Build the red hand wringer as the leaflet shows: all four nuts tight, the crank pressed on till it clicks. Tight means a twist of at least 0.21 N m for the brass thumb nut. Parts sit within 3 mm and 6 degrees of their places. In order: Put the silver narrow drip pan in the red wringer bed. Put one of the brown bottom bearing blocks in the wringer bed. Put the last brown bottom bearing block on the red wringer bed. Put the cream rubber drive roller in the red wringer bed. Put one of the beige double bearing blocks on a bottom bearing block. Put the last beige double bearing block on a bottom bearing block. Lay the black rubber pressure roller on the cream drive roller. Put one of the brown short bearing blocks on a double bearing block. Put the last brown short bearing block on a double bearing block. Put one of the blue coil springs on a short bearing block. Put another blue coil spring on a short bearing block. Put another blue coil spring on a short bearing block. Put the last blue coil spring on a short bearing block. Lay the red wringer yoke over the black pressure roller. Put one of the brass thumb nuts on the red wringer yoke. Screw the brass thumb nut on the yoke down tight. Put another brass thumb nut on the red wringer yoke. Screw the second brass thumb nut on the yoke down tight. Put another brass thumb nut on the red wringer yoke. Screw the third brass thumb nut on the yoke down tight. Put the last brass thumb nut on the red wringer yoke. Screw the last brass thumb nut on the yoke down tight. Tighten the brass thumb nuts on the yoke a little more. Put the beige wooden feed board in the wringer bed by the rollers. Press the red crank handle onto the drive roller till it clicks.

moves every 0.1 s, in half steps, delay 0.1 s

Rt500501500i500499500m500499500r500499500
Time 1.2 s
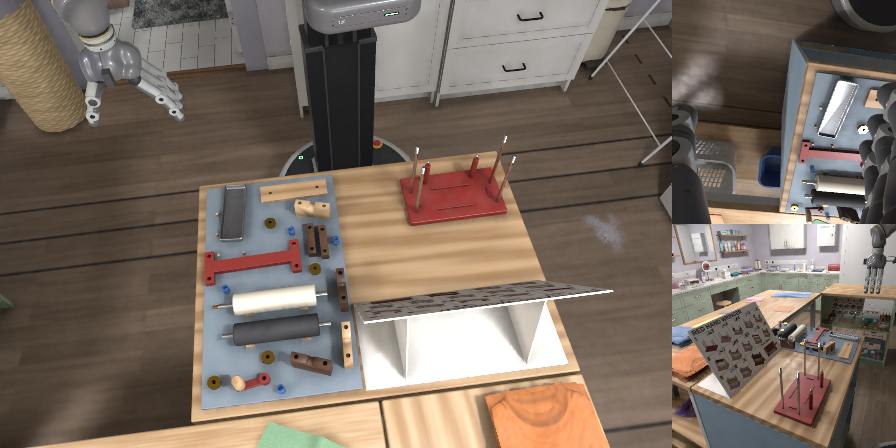C557 R383692447499600500598500520152t500408676i530590678m500590678r470590678e433588525

R510512498t500509500i500491500m500491500r500491500
R526530491500502500500t500512500i500488500m500488500r500488500
R547556484500506500500t500511499i500489499m500489499r500489499
R566578480500508500500t500508499i500490499m500490499r500490499
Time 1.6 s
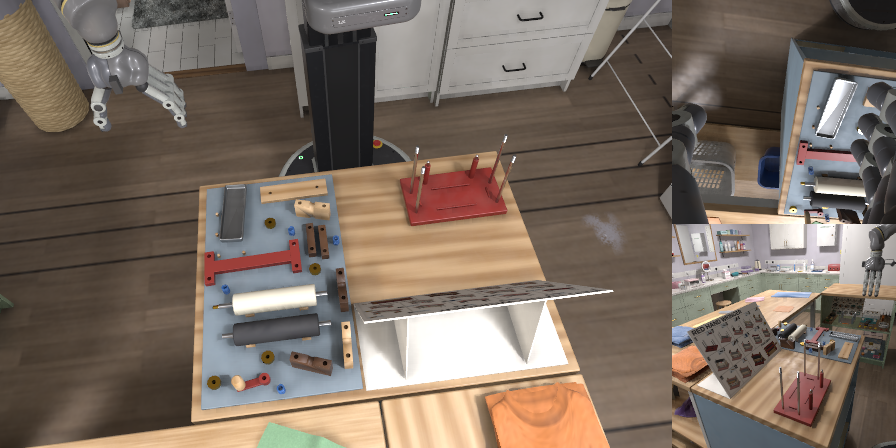C557 R387697446500600500598500519139t500417677i530579679m500579679r470579679e433588524

R575594476500508500500t500507500i500489500m500489500r500489500
R579598472500508500500t500506500i500488500m500488500r500488500
R581598471498508501500t500507500i500488500m500488500r500488500
R583598471498508501500t500508500i500488500m500488500r500488500
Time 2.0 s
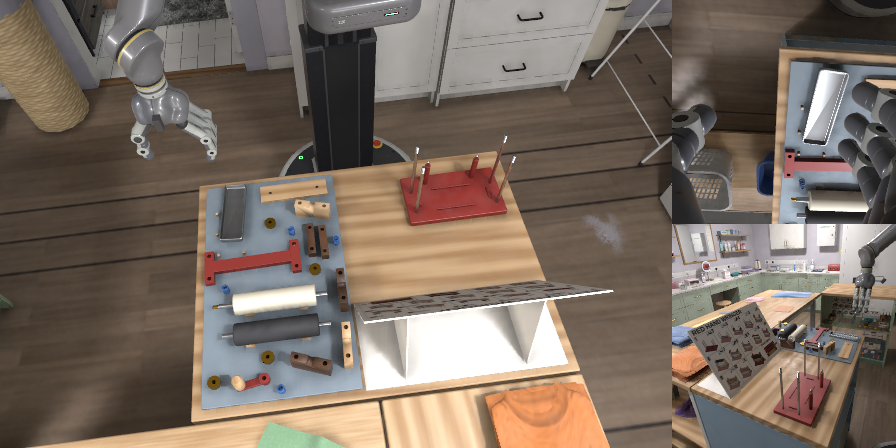C557 R404718440500600501599500512117t500426676i530566678m500566678r470566678e433592517

R579594470500508500500t500508499i500488500m500488500r500488500e498536444
R575590472500508500500t500509499i500488500m500488500r500488500e500540444
R560576478498506501500t500509500i500489500m500489500r500489500
R544556485498504501500t500510500i500495500m500495500r500495500
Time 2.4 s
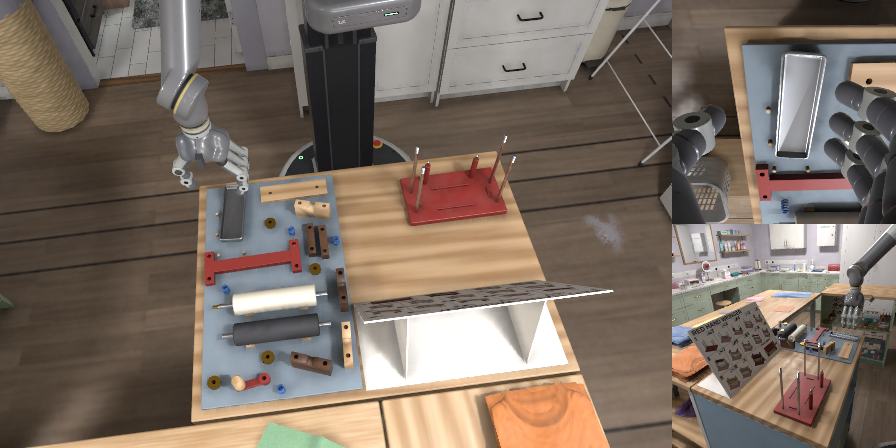C557 R421739433500600501600500506093t500435676i530551678m500551678r470551678e432600504

R523530492t500511500i500496500m500496500r500496500
R507510497t500511500
Rt500505500i500499500m500499500r500499500
Rt500505500i500495500m500495500r500495500
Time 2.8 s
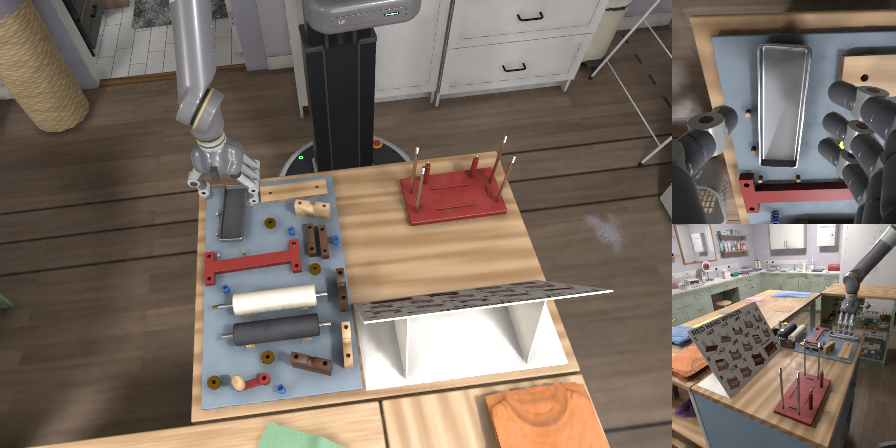C557 R425745431499600500600501505077t500446676i530546678m500546678r470546678e433603498

Ri500499500m500499500r500499500
Rt500505500
R499510498t500509499i500497499m500497499r500497499
R497526499t500503500i500501500m500501500r500501500
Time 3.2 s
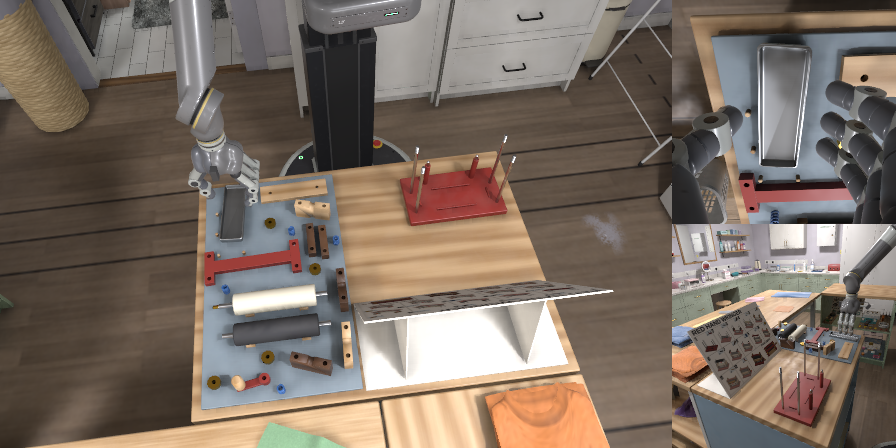C557 R425745431499600500600501505071t500451676i530545678m500545678r470545678e433603499

R497536497
R498538496t500498500
R502532499
R500522500
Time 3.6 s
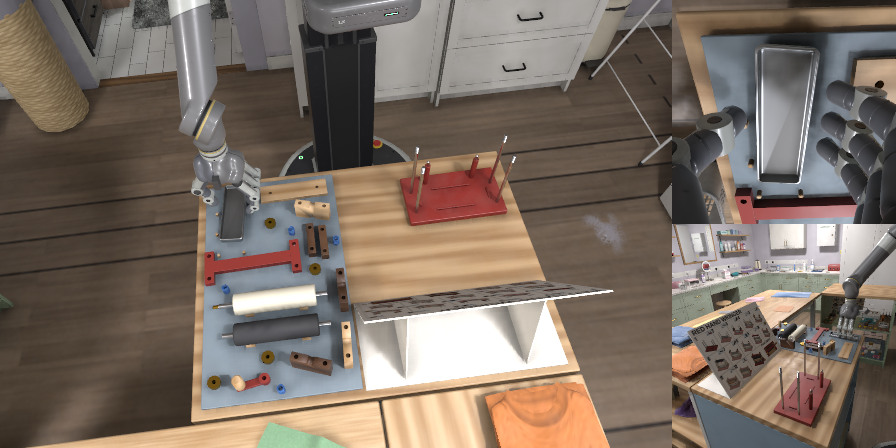C557 R425753431500600501600500505069t500453676i530545678m500545678r470545678e432608496

R500514500
R500508500
R500504500
R500502500
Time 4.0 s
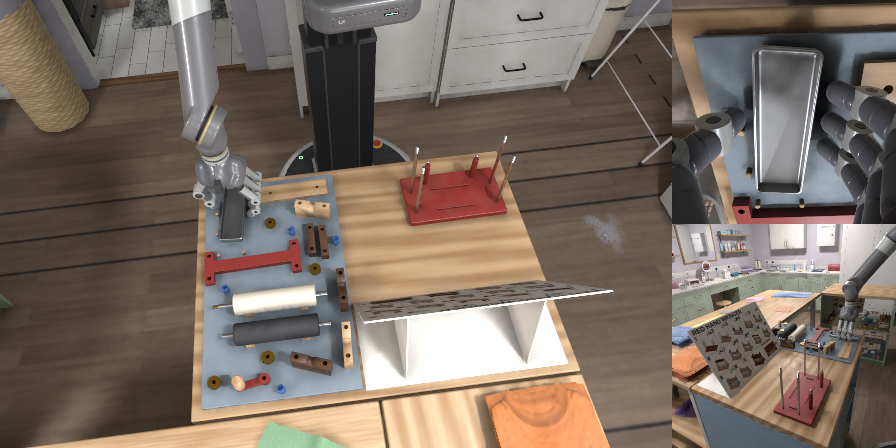C557 R425756431499600500600501505070t500452676i530545678m500545678r470545678e431610494

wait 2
Rt500505500i500495500m500495500r500495500
Rt500510500
Rt500505500i500495500m500495500r500495500
Rt500505500i500495500m500495500r500495500
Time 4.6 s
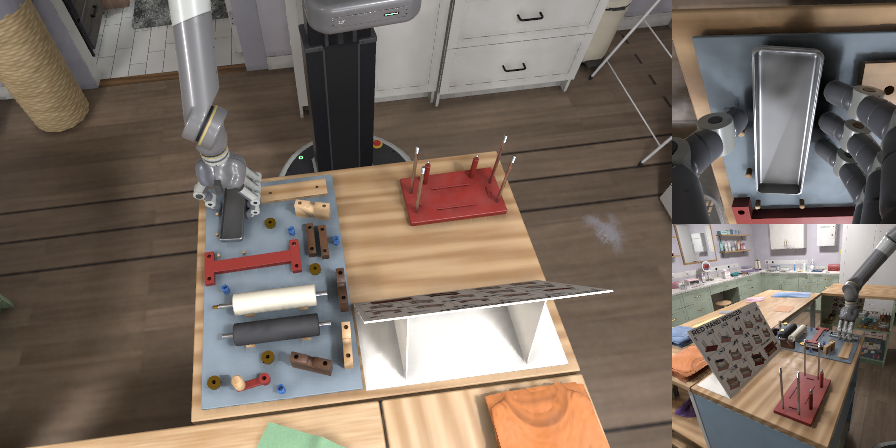C557 R424756431499600500600501505063t500456676i530542678m500542678r470542678e431611494

Rt500504500i500495500m500495500r500495500
Ri500499500m500499500r500499500
Rt500512498i500495499m500495499r500495499
Rt500518495i500491498m500491498r500492498
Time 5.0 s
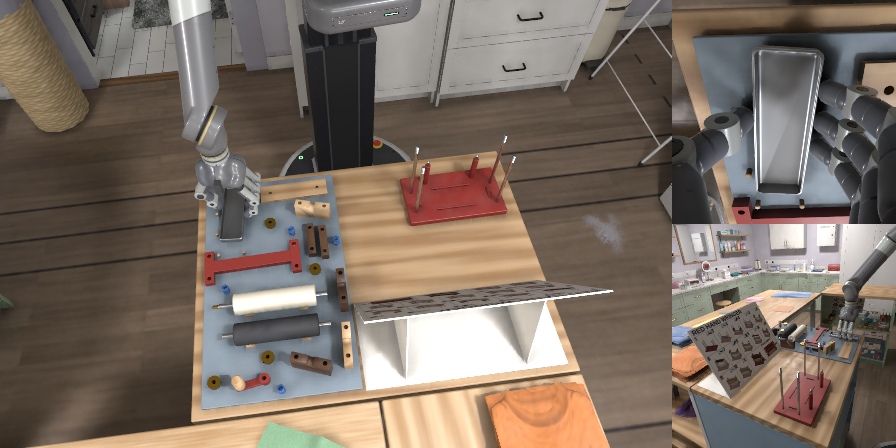C557 R424756431499600500600501505054t500460676i530538678m500538678r470538678e431611494

Rt500518495r500491498
Rt500515496i500490498m500490498r500490498
Rt500513498i500491499m500491499r500491499
Rt500511498i500492499m500492499r500492499
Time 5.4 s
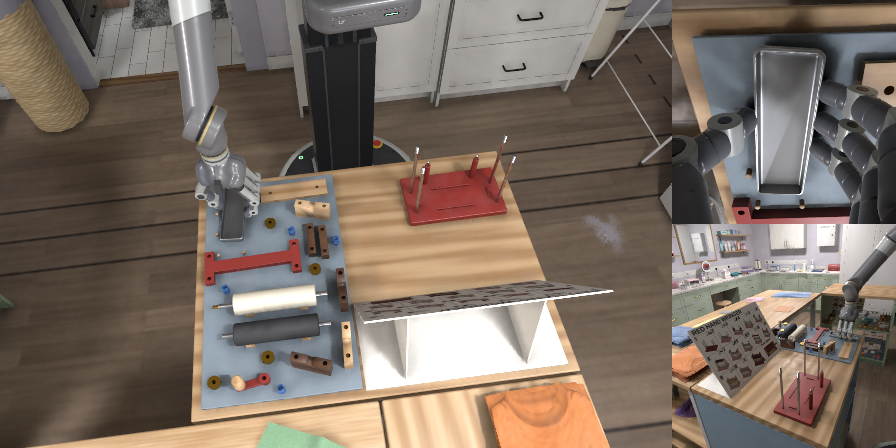C557 R425756431499600500600501505051t500463675i530537678m500537678r470537678e431611494

Rt500511498m500493499r500493499
Rt500510498i500494499m500494499r500495499
Rt500509498i500495499m500495499r500496499
R500494500t500507498i500496499m500496499
R503476501500502500500
R510456502500504500500r500496499
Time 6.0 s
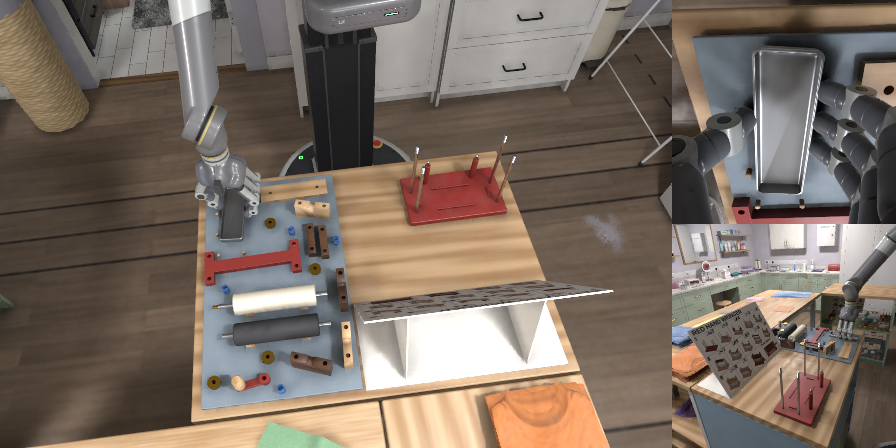C557 R424756431499600500600501505052t500462676i530537678m500537678r470537678e431610494

R529442503500510500500t500509498
R554436505500518500500t500510498i500495499m500495499r500495499
R581430506500526500500t500511498
R602428510502532499500i500494499
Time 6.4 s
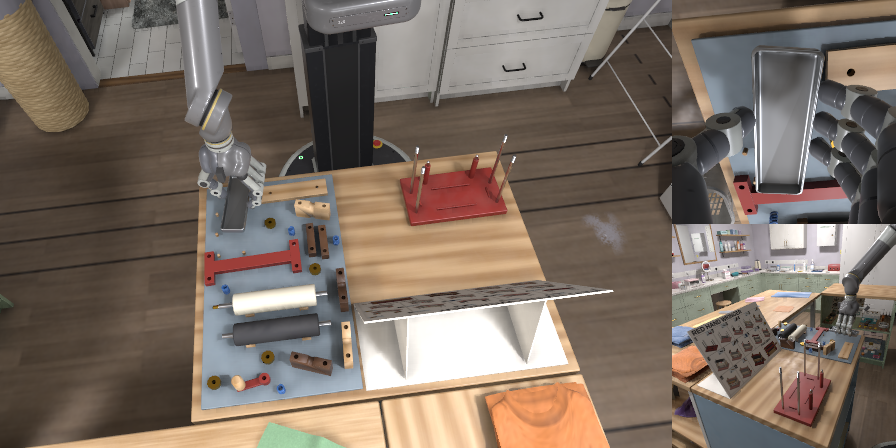C557 R431744431499600500600501497052t500462676i530537678m500537678r470537678e437600497

R612430512502534499500e565438515
R612432512502534499500
R612430512501536497500
R615428513501536497500
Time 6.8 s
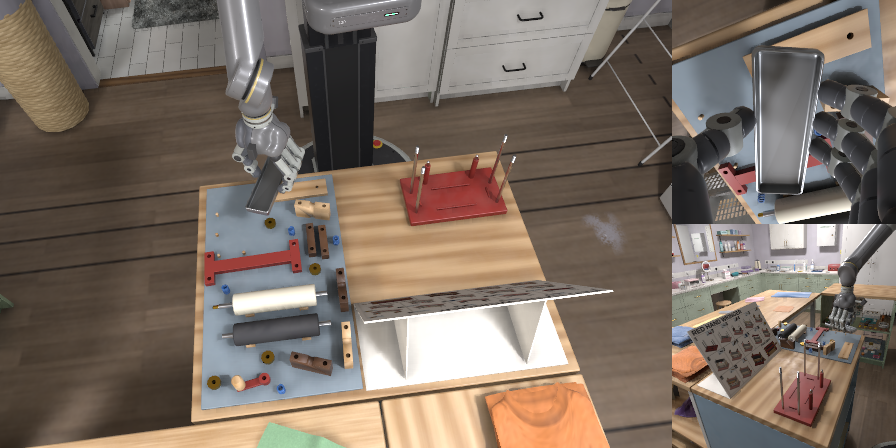C557 R455728433499600500596501471051t500462676i530537678m500537678r470537678e452586500

R616428515502536499500
R615430518502536499500
R616430515502536499500
R615428513502536499500
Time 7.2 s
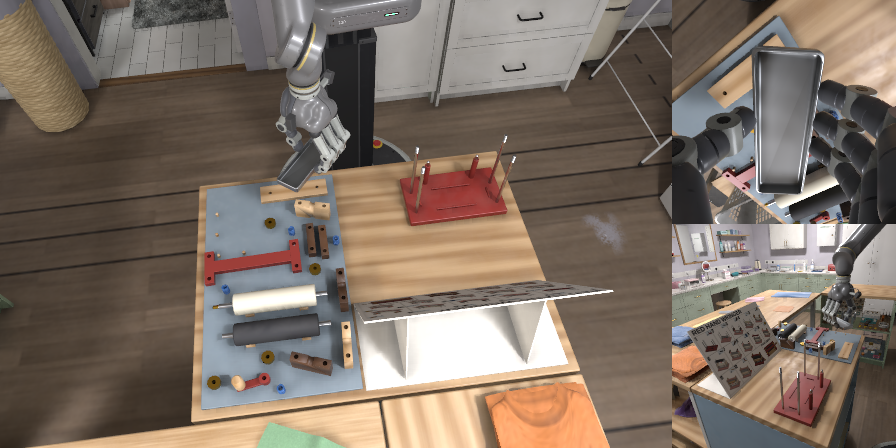C557 R480712436499600500584501446051t500462676i530537678m500537678r470537678e470574507

R616430511501536497500
R615430509501536497500
R612432508502536499500
R612434508502536499500
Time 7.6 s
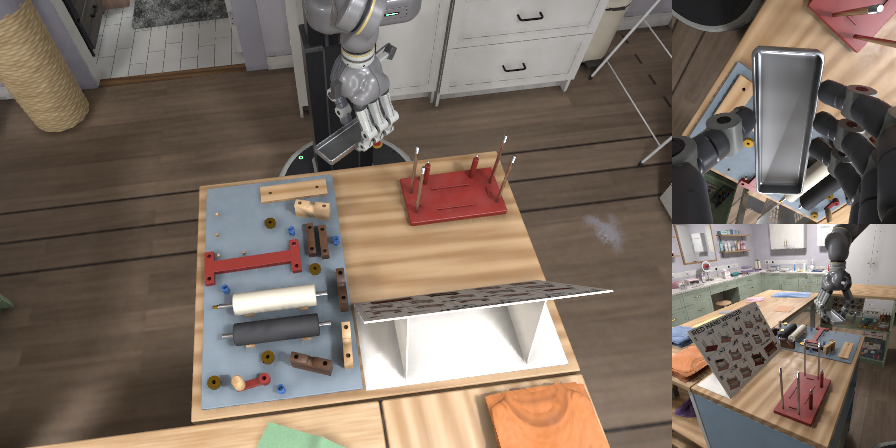C557 R506696438500600501565501424051t500462676i530537678m500537678r470537678e485567514

R618444506499536498500
R622458504499536498500e526502489
R627478502502534499500
R624502494502532499500
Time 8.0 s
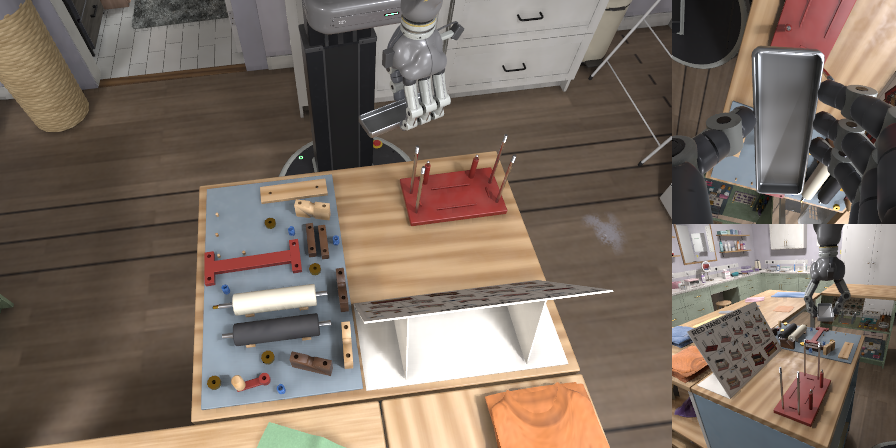C557 R532684439500600500541500409051t500462676i530537678m500537678r470537678e493566516

R614532487499526498500
R598560484499520498500
R575586487499516498500
R555602491499510498500t500509498i500495499
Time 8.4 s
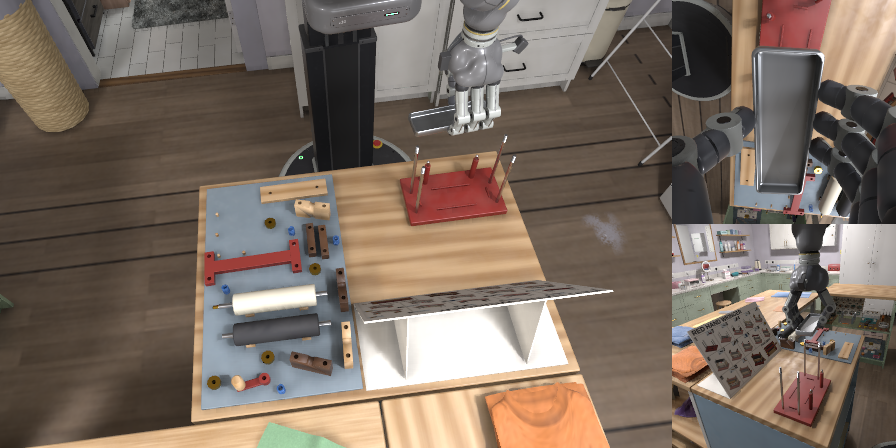C557 R557690437499600502521502402051t500462676i530537678m500537678r470537678e501573501

R534598494497506499500
R518590497497504497500e519540453
R508586499e513538455
R503586497499502498500e517540458
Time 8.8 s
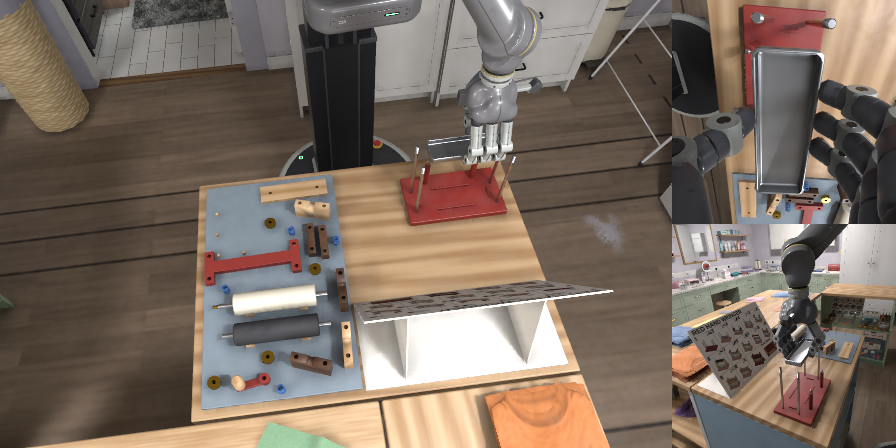C557 R566712435500600502515502401051t500462676i530537678m500537678r470537678e508583487

R503588497
R502592499
R501590502497500499500
R500584500
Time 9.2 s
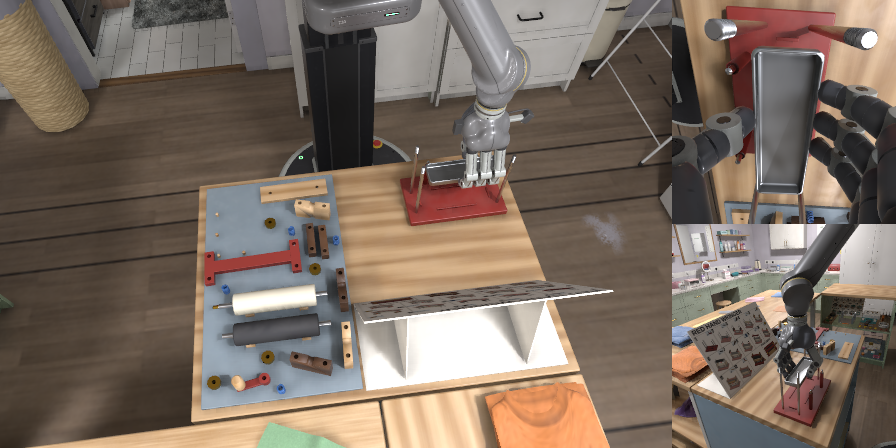C557 R567732435500600502514502401051t500462676i530537678m500537678r470537678e513593478

R499572498
R497554499
R498526501
R498506501
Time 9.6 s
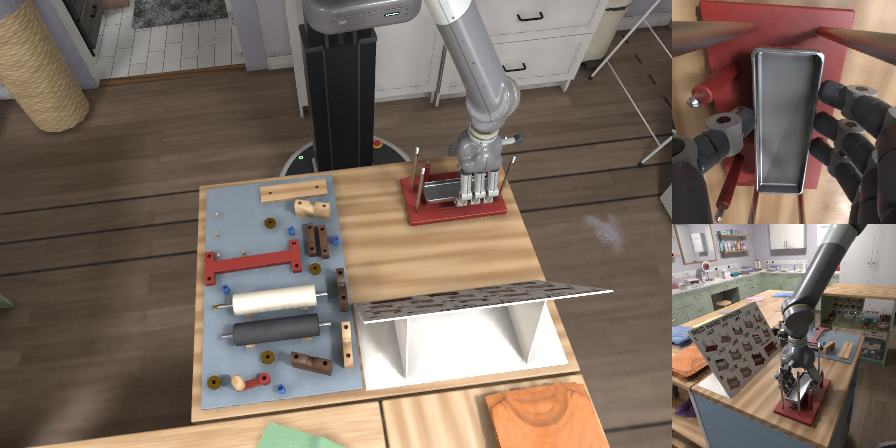C557 R568748435500600501514501401051t500462676i530537678m500537678r470537678e518602471

hold
hold
R496500500506500499500
R494502501512500497500
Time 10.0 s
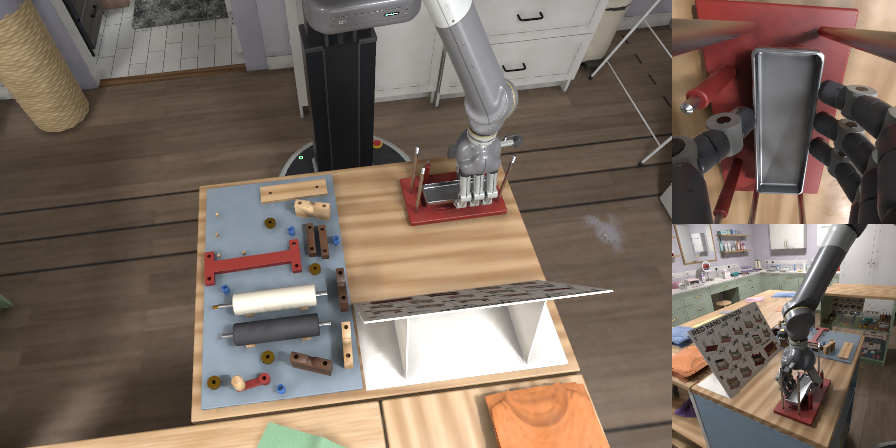C557 R568749435500600501514501401051t500462676i530537678m500537678r470537678e518602471

R495504498514500496500
R496506500512500497500
R497506499
R497508499502500499500
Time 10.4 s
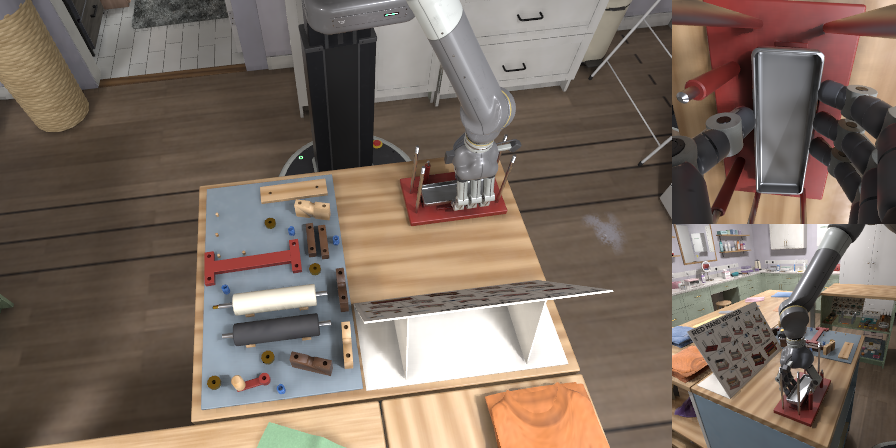C557 R566750435503599510514509401051t500462676i530537678m500537678r470537678e513606467

R497506497
R496502495
R498500494
R497502497498500501500
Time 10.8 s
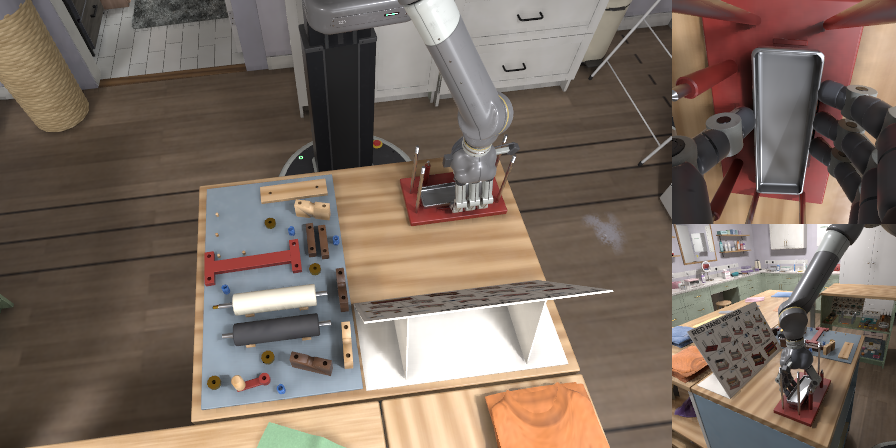C557 R566751434503599511514510401051t500462676i530537678m500537678r470537678e512608466

R497504499492500501500
R496504502490500502500
R497504503488500503500
R499506503490500502500
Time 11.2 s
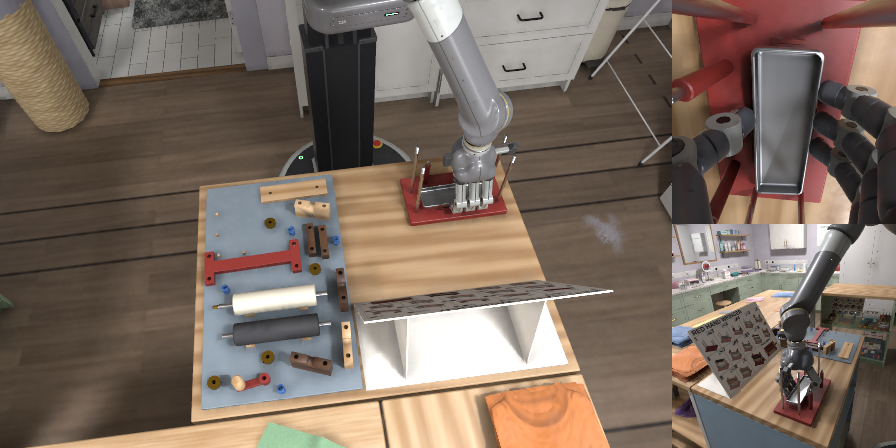C557 R566752434502600506514506401052t500462676i530537678m500537678r470536678e515606468

R498504501494500502500t500511498e509496505
hold
hold
Rt500508499i500496500m500496500r500496500
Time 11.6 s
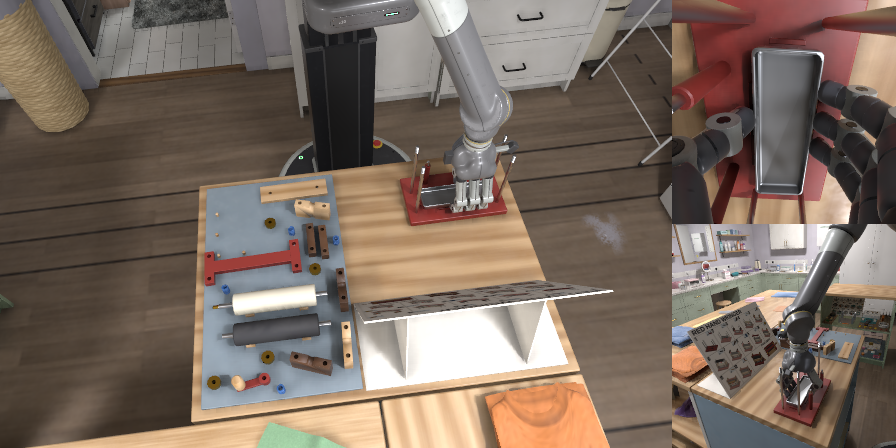C557 R566753434501600502514502401052t500462676i530537678m500537678r470536678e517605469

Rt500503500i500499500m500499500r500499500
Rt500499500i500501500m500501500r500501500
Rt500498500i500502500m500502500r500502500
Rt500497500i500503500m500503500r500503500
Rt500496500i500504500m500504500r500504500
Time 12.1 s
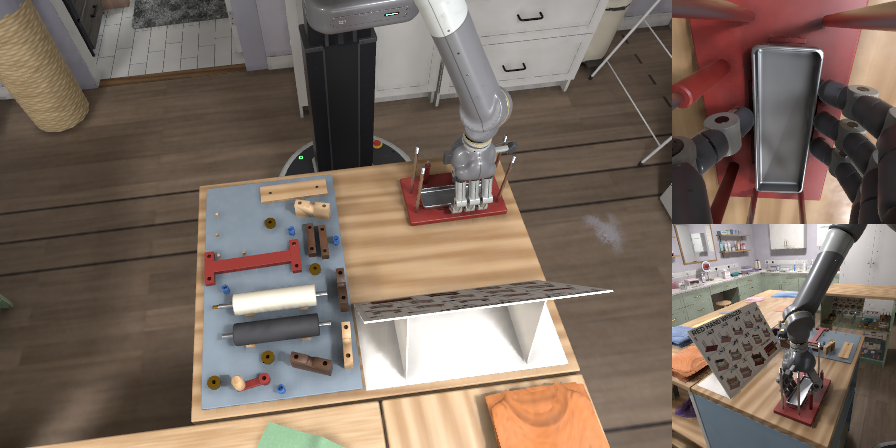C557 R565753434500600502514502401055t500460676i530538678m500538678r470538678e517605469

Rt500494500i500504500m500505500r500505500
Rt500496500
Ri500502500
hold
R501498502
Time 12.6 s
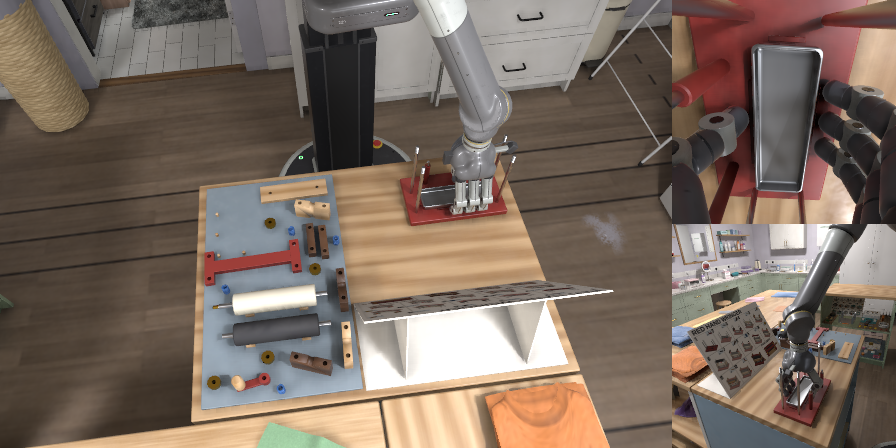C557 R565753434501600502514502401065t500455676i530543678m500543678r470543678e517605469

R501484502i500501500
R500466500
R500444500
R501426502
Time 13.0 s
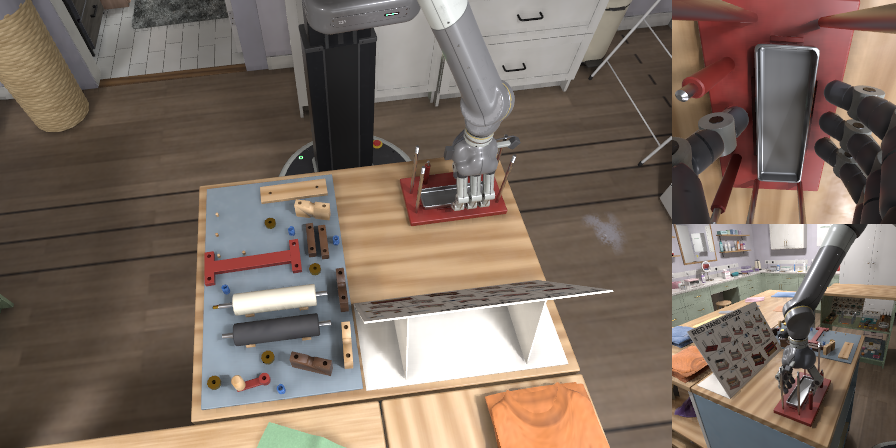C557 R566748434501600501514501401065t500455676i530543678m500543678r470543678e516603471

R501414502
R500406500
R500402500e471452539
R500402500e471456539
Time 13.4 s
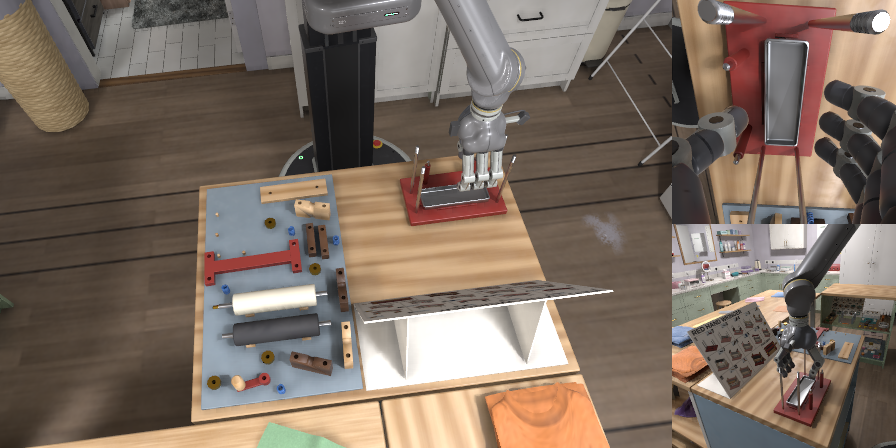C557 R566728435501600501514501401065t500455676i530543678m500543678r470543678e512591479

R500404500
R501408497
R501426497
R499448498
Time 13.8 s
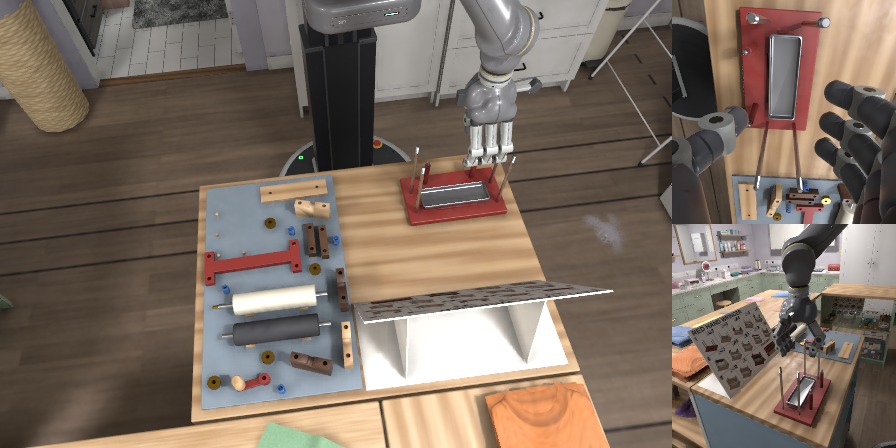C557 R566707434501600501514501401065t500455676i530543678m500543678r470543678e507582488

R499474498
hold
hold
hold
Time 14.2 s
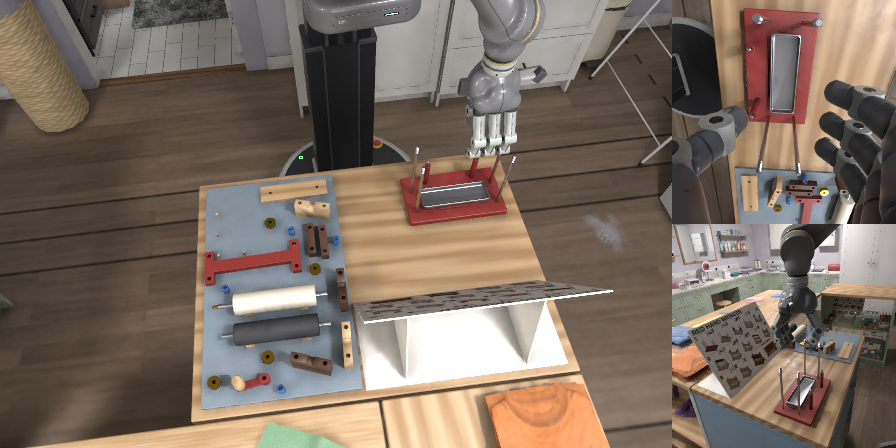C557 R566702434501600501514501401065t500455676i530543678m500543678r470543678e506579492

hold
B500500498
B500500492
B500500482
B500500473
